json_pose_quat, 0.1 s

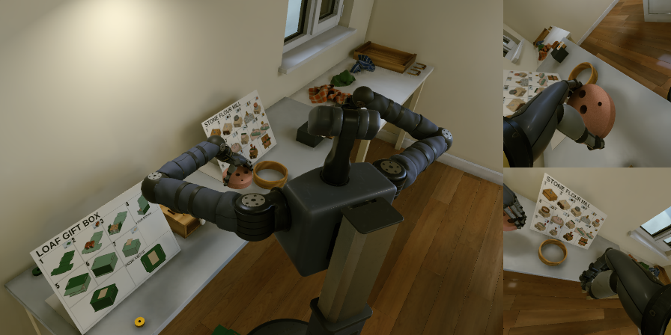R 456 -285 1137, 0 0 -100, 99 17 0, 0, tips 13 39 123, 22 48 125, 4 49 125, -12 51 122, -27 53 110. L 527 65 942, 1 1 -100, -30 95 1, 96, tips 16 12 122, 21 -116 117, 4 -115 122, -13 -111 120, -28 -107 100. Base. Camera -595 595 1954, 70 -37 -61, -42 -91 7
{"right": {"position": [0.456, -0.285, 1.137], "rotation": [0.001, 0.644, 0.765, 0.001], "gripper": 0.000, "thumb": [0.013, 0.039, 0.123], "index": [0.022, 0.048, 0.125], "middle": [0.004, 0.049, 0.125], "ring": [-0.012, 0.051, 0.122], "little": [-0.027, 0.053, 0.110]}, "left": {"position": [0.527, 0.065, 0.942], "rotation": [0.004, -0.152, 0.988, 0.004], "gripper": 0.096, "thumb": [0.016, 0.012, 0.122], "index": [0.021, -0.116, 0.117], "middle": [0.004, -0.115, 0.122], "ring": [-0.013, -0.111, 0.120], "little": [-0.028, -0.107, 0.100]}, "base": [0.000, 0.000, 0.000]}

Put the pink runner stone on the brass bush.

{"right": {"rotation": [0.001, 0.644, 0.765, 0.002], "thumb": [0.014, 0.041, 0.122], "index": [0.022, 0.050, 0.125], "middle": [0.004, 0.049, 0.124], "little": [-0.027, 0.054, 0.109]}, "left": {"position": [0.527, 0.085, 0.971], "rotation": [0.002, -0.300, 0.954, 0.001], "thumb": [0.011, -0.019, 0.124], "index": [0.020, -0.096, 0.124], "middle": [0.005, -0.097, 0.124], "ring": [-0.011, -0.099, 0.123]}}
